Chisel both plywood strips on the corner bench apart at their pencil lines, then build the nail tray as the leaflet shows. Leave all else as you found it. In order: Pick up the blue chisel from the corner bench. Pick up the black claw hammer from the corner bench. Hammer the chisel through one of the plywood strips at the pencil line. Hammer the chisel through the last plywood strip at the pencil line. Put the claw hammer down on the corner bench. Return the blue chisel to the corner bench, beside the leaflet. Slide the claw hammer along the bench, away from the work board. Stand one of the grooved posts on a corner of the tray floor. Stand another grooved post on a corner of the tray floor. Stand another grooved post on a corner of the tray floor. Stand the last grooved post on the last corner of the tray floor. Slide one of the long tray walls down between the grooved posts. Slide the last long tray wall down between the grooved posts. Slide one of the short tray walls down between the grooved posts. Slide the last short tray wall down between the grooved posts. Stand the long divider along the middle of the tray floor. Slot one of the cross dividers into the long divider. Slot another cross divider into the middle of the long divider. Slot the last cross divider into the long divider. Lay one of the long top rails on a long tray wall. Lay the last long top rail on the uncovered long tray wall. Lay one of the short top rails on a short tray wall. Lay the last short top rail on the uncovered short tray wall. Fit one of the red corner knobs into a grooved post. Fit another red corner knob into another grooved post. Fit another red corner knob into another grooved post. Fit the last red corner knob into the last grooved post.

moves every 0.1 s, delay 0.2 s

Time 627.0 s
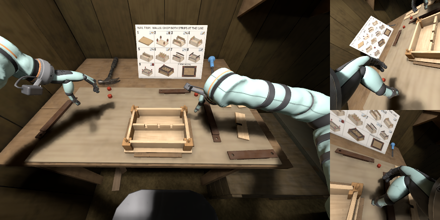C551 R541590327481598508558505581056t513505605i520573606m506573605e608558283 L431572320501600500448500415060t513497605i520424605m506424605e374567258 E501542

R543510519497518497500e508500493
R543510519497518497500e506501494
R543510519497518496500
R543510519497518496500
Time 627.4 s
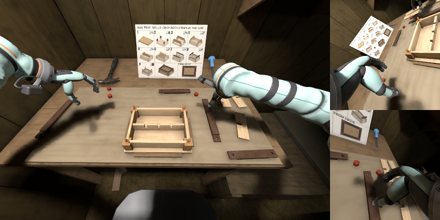C551 R560595335487599507578506562056t513505605i520573606m506573605e612557279 L431571320500600500448500415060t513497605i520424605m506424605e373567258 E501542

R543510519497518496500
R543510519497517496500
R543510520497517496500
R541509519498517496500
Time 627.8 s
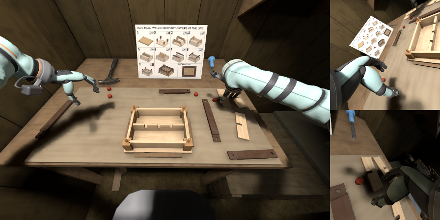C551 R580600344494600504592504538056t513505605i520573606m506573605e612557279 L431572320500600500448500415060t513497605i520424605m506424605e373567258 E501542

R536508516498515497500e489509509
R527506512498511498500
R516504507499507498500
R506501502
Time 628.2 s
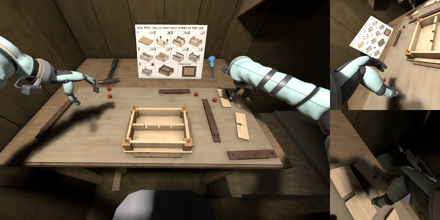C551 R597605351498600499599502515056t513505605i520573606m506573605e609559282 L431571320500600500448500415060t513497605i520424605m506424605e373567258 E501542

R501499499
hold
hold
hold
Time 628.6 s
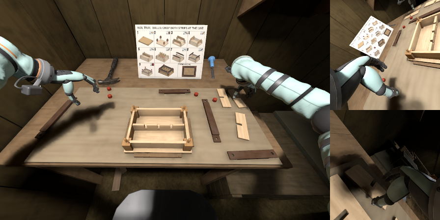C551 R600605353500600499599501510056t513505605i520573606m506573605e608560282 L431571320500600500448500415060t513497605i520424605m506424605e373567258 E501542

hold
hold
R499499499
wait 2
R500499499
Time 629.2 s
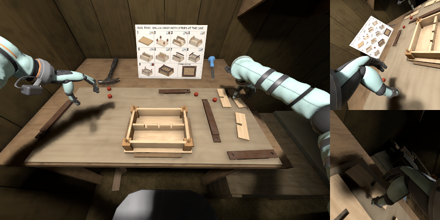C551 R600606353500600499599500511056t513505605i520573606m506573605e608560282 L431571320500600500448500415060t513497605i520424605m506424605e373567258 E501542

R499506500
R499512500501500499500
R499512500
R499509499
R500505498
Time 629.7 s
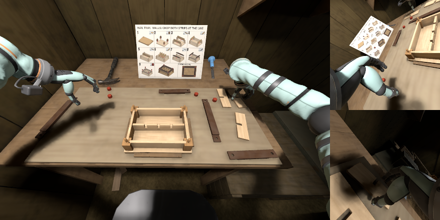C551 R599609353501600500599499511056t513505605i520573606m506573605e607562283 L431572320500600500448500415060t513497605i520424605m506424605e373567258 E501542

hold
hold
Rt500507500i500497500m499496500
Rt500516499i499492500m499491499
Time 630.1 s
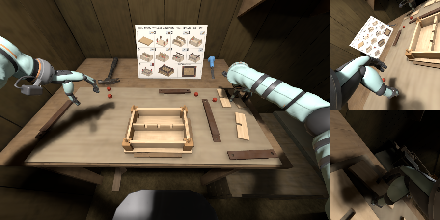C551 R599611353501600500599499511056t513505605i520573606m506573605e607563282 L431572320500600500448500415060t513497605i520424605m506424605e373567258 E501542

R501499499t501525497i499488499m499487498
R501499499t501525495i499487498m500487497
Rt501523495i499486498m500486497
Rt501522494i499486498m500486497
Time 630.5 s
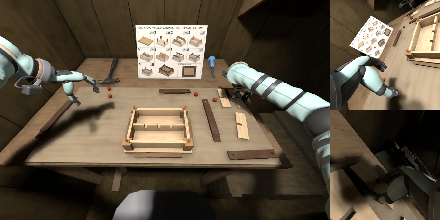C551 R599611353500600500599500511039t513515604i520566605m505566605e607563282 L431572320500600500448500415060t513497605i520424605m506424605e373567258 E501542

hold
Rt502523494
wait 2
R500492499 Lt500498500i500503500m500503500
R499483498500500501500 Lt500492500i500508500m500505500
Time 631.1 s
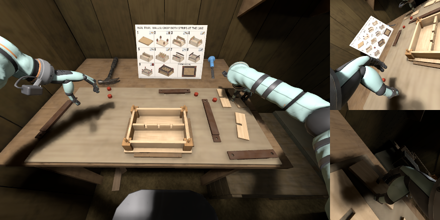C551 R599611353501600500599499511038t513514604i520565605m505565605e607563282 L431572320500600500448500415060t513497605i520424605m506424605e373567258 E501542

R494474496499500503500 Lt500490500i500510500m500505500
R486469493498498506500 L501498499t500496500i500505500m500505500
R477472489497496510500 L506497500500501499500t500496500i500504500m500505500
R468477486496495514500e501477502 L514496501501503497500t500501500i501500500m500502500
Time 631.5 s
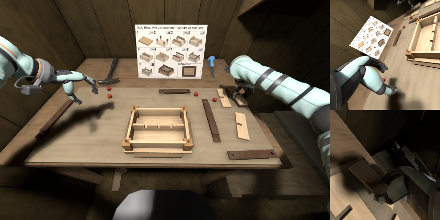C551 R596602352496600499599504512038t513514604i520565605m505565605e608558282 L431571320500600500448500415046t513489605i520433605m506429605e373567258 E501542

R464480484494495516500e501473500 L527494504501506494500t500494500i500504500m500502500
R463481484494495517500e499479501 L539491506501509492500t500499500i500501500m500502500
R462482484494495518500 L546489508501510491500t500495500i500503500m500503500
R462483483494495518500 L548489508501510490500t500501500i500499500m500502500e527512533
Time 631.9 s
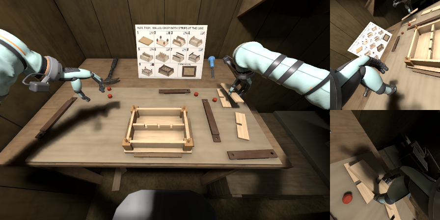C550 R580594346475596491595527518038t513514604i520565605m505565605e609548282 L443569322508600500441505419040t513487605i520435605m505433605e378569266 E501542

R462482483494495518500 L549489508501511489500e531515532
R462482483494494518500e497489502 L549489508502511489500i500499500e534515530
R462482484494494518500e496490503 L549489508502511489500e536514528
R462482484494495517500e495497504 L548489507501510489500e538514526
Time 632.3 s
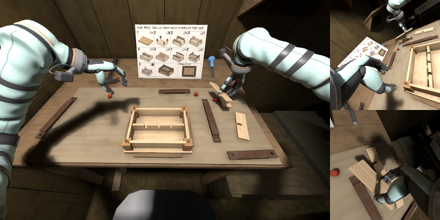C551 R561585338449584479581554523038t513514604i520565605m505565605e609543282 L467564327525597499429517431040t513487605i520434605m505435605e391573279 E501542

R461482483494495517500e494502505 L549489508501510489500
R460482483494494518500 L549490509502511489500
R461483483495494518500 L549490508502511489500
R461484483495494518500 L548490508502510489500
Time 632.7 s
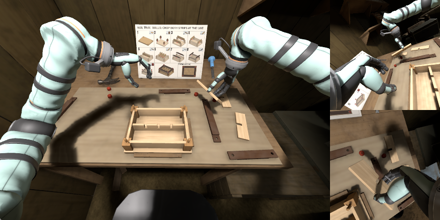C551 R545579332434569469565572523038t513514604i520565605m505565605e607543283 L486561330537593495423528442040t513487605i520434605m505435605e408577290 E501542

R462484484494495517500 L545493507502509490500e542511511
R465485486495495515500 L539498505501508491500e539512507
R474488489496496512500 L528502503501505494500
R483492492498498508500 L516504500501502497500
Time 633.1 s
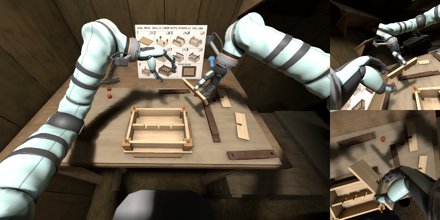C551 R528572325423549459544587522038t513514604i520565605m505565605e604545286 L506558333549587490420539454040t513487605i520434605m505435605e425580295 E501542

R491496495499499504500 L506502499
hold
hold
L499499499
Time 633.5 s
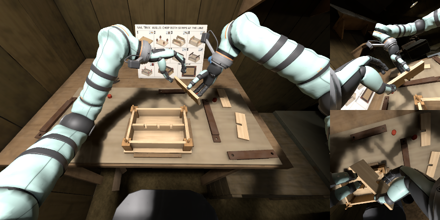C551 R524570323421542456537591520038t513514604i520565605m505565605e603546287 L511559333551586489420542456040t513487605i520434605m505435605e429582295 E501542

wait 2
Rt500524494i500488498 L503506498499500499500t500497500i500503500m500503500
L507514498498501499500t500495500i500505500m500505500
L511520497t500495500i500505500m500505500
L513523496t500495500i500505500m500505500
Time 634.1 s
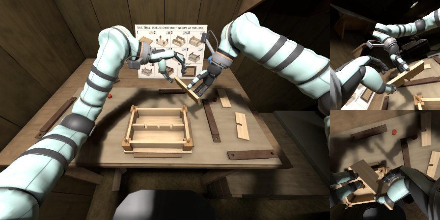C551 R524570323421542456537591520038t513514604i520565605m505565605e603547287 L513563333551585488420542456036t513486605i520437605m505437605e430584294 E501542

L511518496t500495500i500505500m500505500
L507510497t500495500i500505500m500505500
R499498499 L503504497t500495500i500505500m500505500
Lt500495500i500505500m500505500
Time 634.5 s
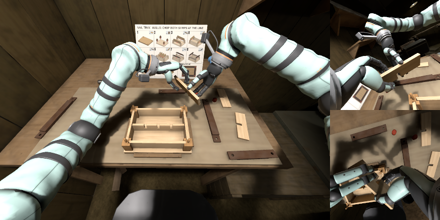C551 R524570323421542456537591520038t512514604i521565605m506565605e603546286 L517571332551585487420542456026t513481605i520442605m505442605e433589291 E501542

Rt503524494 Lt499495500i500506500m500505500
Lt499495500i500506500m500505500
Lt500495500i500506500m500505500
Lt500494500i500506500m500505500
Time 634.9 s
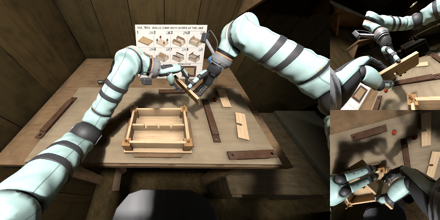C551 R524570323421542456537591520038t513514604i521565605m506565605e603546287 L518571332551585487420542456013t513474605i520449606m505449605e433590291 E501542

Lt500494500i500506500m500505500
Lt500499500i500501500m500506500
Lt500494497i499504498m500502498
Lt501486495i498507497m499505497
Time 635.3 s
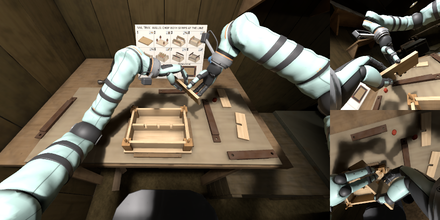C551 R524570323421542456537591520038t513514604i521565605m505565605e603546287 L518571332551585487420542456006t513471606i521453607m506453606e433590291 E501542

Lt502479492i498510496m499507495
Lt502479492
Rt501518496i499491498m499490497 Li498511495m499509495
Rt500506499i500497499m500497499
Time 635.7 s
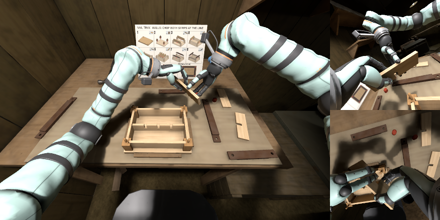C551 R524570323421542456537591520038t513514604i521565605m506565605e603546287 L518571332551585487420542456004t513470605i520453606m505453605e433590291 E501542

Rt500499500i500501500m500501500
Rt500499500i500502500
Rt500499500i500502500m500502500
Rt500498500i500502500m500502500
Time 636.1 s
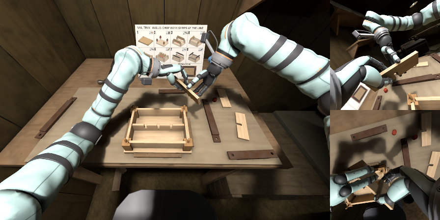C551 R524570323421542456537591520041t513512604i521566605m506566605e603546287 L518571332551585487420542456004t513470605i521454605m504454605e433590291 E501542

Rt500494500i500505500m500506500
Rt500491500i500509500m500509500
Ri499507500m500507500
Rt500496500
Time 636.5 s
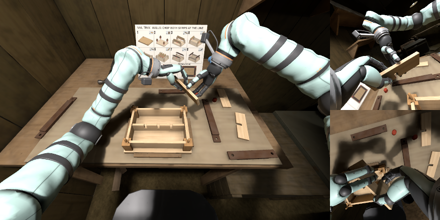C551 R524570323421542456537591520052t513507605i521571605m506572605e603546287 L518571332551585487420542456004t512470605i521454605m504453605e433590291 E501542

hold
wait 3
R500498499
R505496502
R511493505
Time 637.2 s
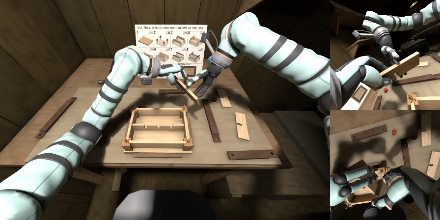C551 R524570323421542456537591520060t513503605i520575605m506575605e603546287 L518571332551585487420542456004t512470605i521454605m504453605e433590291 E501542

R518489508502499500500
R522488509504496499500
R519491505506492498500 L497499498500501500500
R514495500509489497500 L494500496500502501500
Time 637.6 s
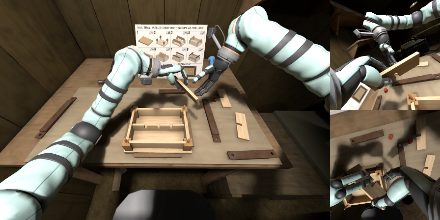C551 R532566327422544455537590524060t513503605i520575605m506575605e604544285 L518571332551585487420542456004t512470605i521454605m504453605e433590291 E501542

R510498498511488497500e501505500 L488502494499504504500
R507499496512487497500 L483503491499507506500
R507500496512486496500 L478505488499510507500
R508500496512486496500 L473507485498511509500e483492500
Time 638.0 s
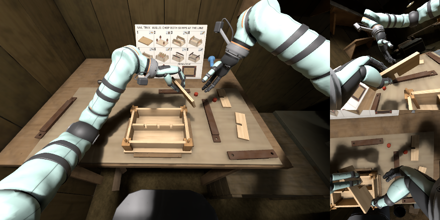C551 R538566326434556450534582547060t513503605i520575605m506575605e606544284 L512573329544588483414536463004t512470605i521454605m504453605e429588291 E501542

R508500495511487497500 L469509484497512511500t503480492i496511496e482491500
R508499495511487497500 L468509484497513511500
R508500496512487496500 L468509483497514511500
R507500496512487496500 L469509483497514511500
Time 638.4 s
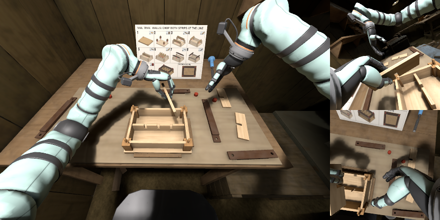C551 R542567325446567448527572564060t513503605i520575605m506575605e608546282 L500578323529592474406523476004t512470605i520454606m504454605e420585291 E501542

R507500495511486497500 L471510484497513511500
R508499495511486497500 L473511486498512510500
R508500494511487497500e504512496 L478511488498510508500
R508500494512487497500e504514496 L484511491498507506500
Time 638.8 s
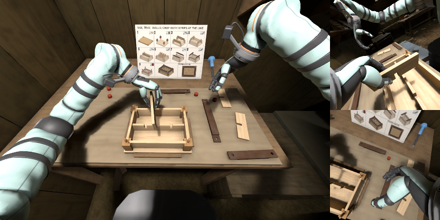C551 R546568324461578452516557580060t513503605i520575605m506575605e611549280 L486583316509594468400507494004t512470605i519454606m504454605e411580290 E501542

R508500495512487496500 L490511494499504504500
R509500495511487496500 L494509496500502503500
R508500495511486497500 L498506497
R508500494511486497500 L500503498
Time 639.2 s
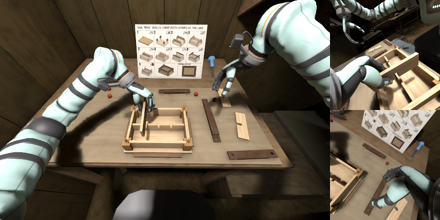C551 R551569322476589462499539592060t513503605i520575605m506575605e614554277 L481588314500594466400500501004t512470605i519454606m504454605e408580289 E501542

R508500494511487497500 L500501499
R508500495512487496500e503519494
R508500495512487496500e502521494
R509501494511487497500e502521492
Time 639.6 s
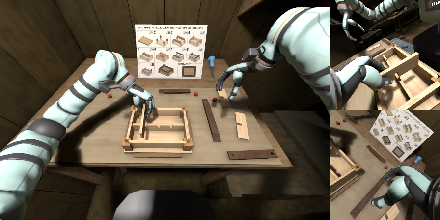C551 R555570320488596475481523596060t513503605i520575605m506575605e616560273 L481589314500594466400500501004t512470605i519454606m504454605e408580289 E501542

R509501494511486497500 Lm501508496
R508501494511486496500
R508501494511488496500
R507500495510489497500 Lm499507497
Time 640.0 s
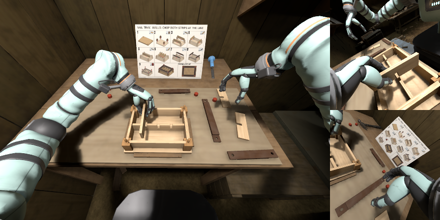C551 R558571319495599488464509593060t513503605i520575605m506575605e617569269 L481589314500594466400500501004t512470605i519454606m506454605e408580289 E501542

R505500496507491498500
R503500497504494498500
R501499498
hold
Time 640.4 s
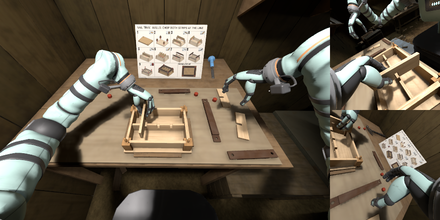C551 R561571318500600500452500588060t513503605i520575605m506575605e617576266 L481589314500594466400500501004t512470605i520454606m505453605e408580289 E501542

hold
hold
L499500498497500500500
L499502498494500500500
L500503498494500501500
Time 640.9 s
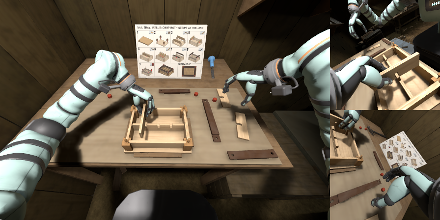C551 R561571318500600500452500588060t513503605i520575605m506575605e618576266 L481589314500594465400500501004t512470605i520454606m505453605e408580289 E501542

L500504498494500501500
hold
hold
hold
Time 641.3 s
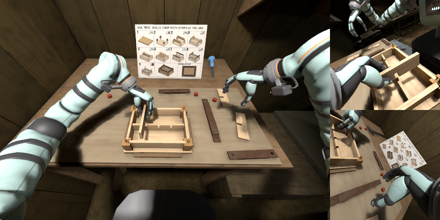C551 R561571318500600499452500588060t513503605i520575605m506575605e618575266 L481591313499590457400499501004t512470605i520454606m505453605e409580289 E501542

L499499498
L499500497500499501500
L499502497
L500503498
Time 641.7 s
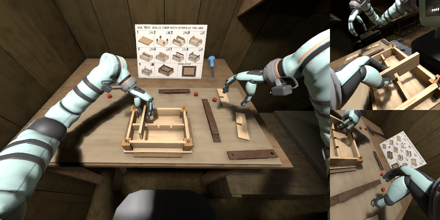C551 R561571318500600499452500588060t513503605i520575605m506575605e618575266 L481592312498590457400499501004t512470605i520454606m505453605e409580289 E501542

L500503500499500500500
L500501502
L499500502501500500500
L499501500503500500500e503505499
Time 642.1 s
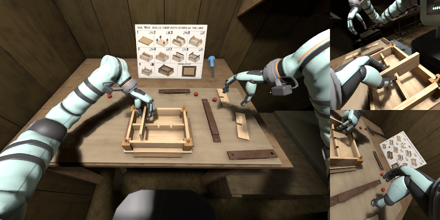C551 R561571318500600499452500588060t513503605i520575605m506575605e618575266 L481593313498590456400498500004t512470605i520454606m505453605e409581289 E501542

L499501498503500500500
L499500498502500500500
L499501498502500500500
L501501498
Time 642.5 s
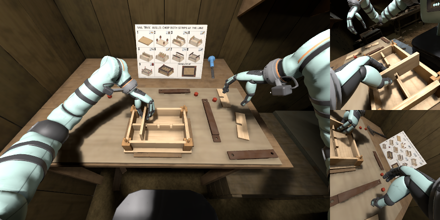C551 R561571318500600499452500588060t513503605i520575605m506575605e618575266 L481594313498591459400498500004t512470605i520454606m505453605e409583288 E501542

L501502498501500500500
L498502498
L498502498
L499502499
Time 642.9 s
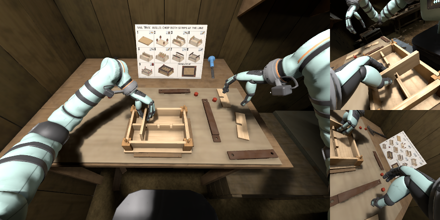C551 R561571318500600499452500588060t513503605i520575605m506575605e618576266 L481596313498592461400498500004t512470605i520454606m505453605e409584287 E501542

L500501499
hold
hold
hold
